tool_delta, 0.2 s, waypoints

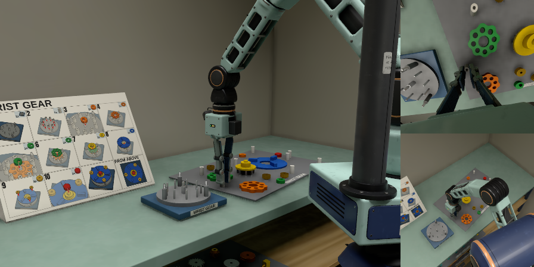R 66 346 1120, 0 100 0, 67 0 74, 13. Base. Camera 386, 0 19 98, 100 0 0

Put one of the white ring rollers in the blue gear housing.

R501499492500501499498 B499500500
